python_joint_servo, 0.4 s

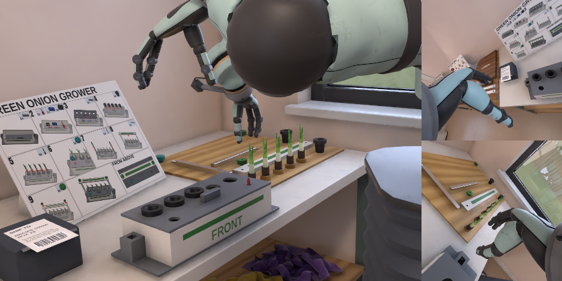R joints 92 57 -107 106 -126 117 -39, 396 -280 153, 1 0 -100, -42 -91 -1, 51, tips 13 8 105, 20 71 105, 6 71 105. L joints 72 48 -43 119 104 -131 119, 458 115 334, 0 0 -100, -100 0 0, 81, tips 13 10 103, 18 -89 104, 3 -90 105. Torso joints 357. Base. Camera 294 807 421, 16 -96 -25, -99 -16 -5
right.servo_j([1.608, 0.989, -1.863, 1.858, -2.204, 2.034, -0.674])
right.gripper.move(0.051)
right.move_thumb(0.013, 0.008, 0.105)
right.move_index(0.020, 0.071, 0.105)
right.move_middle(0.006, 0.071, 0.105)
left.servo_j([1.250, 0.838, -0.754, 2.082, 1.809, -2.288, 2.076])
left.gripper.move(0.081)
left.move_thumb(0.013, 0.010, 0.103)
left.move_index(0.018, -0.089, 0.104)
left.move_middle(0.003, -0.090, 0.105)
torso.move(0.357)
base.move(0.000, 0.000, 0.000)

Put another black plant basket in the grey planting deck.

right.servo_j([1.570, 1.282, -1.924, 1.973, -2.213, 1.994, -0.645])
right.gripper.move(0.050)
right.move_thumb(0.013, 0.007, 0.105)
right.move_middle(0.006, 0.072, 0.105)
left.servo_j([1.249, 0.837, -0.754, 2.081, 1.807, -2.288, 2.075])
